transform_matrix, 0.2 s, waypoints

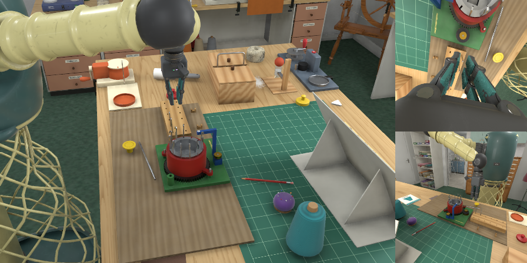R 601 -149 211, 0 -1 -100, -98 18 0, 16. Base. Camera 219 -1276 919, 31 75 -58, 92 -38 0
matrix: -0.177 -0.984 -0.004 0.601 -0.984 0.177 -0.008 -0.149 0.009 0.003 -1.000 0.211; gripper: 0.016
base: 0.000 0.000 0.000

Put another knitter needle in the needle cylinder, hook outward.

matrix: -0.178 -0.984 -0.002 0.605 -0.984 0.178 -0.003 -0.107 0.003 0.002 -1.000 0.200
